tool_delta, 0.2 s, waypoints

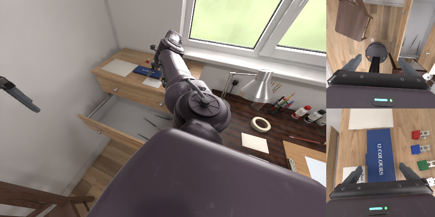R -78 504 776, -52 82 24, 40 -1 92, 110. L -332 217 125, 0 100 0, 40 0 92, 110. Camera 1485, 0 77 63, 100 0 0

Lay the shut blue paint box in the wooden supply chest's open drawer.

R493501509500500500500 L500500500500500500500
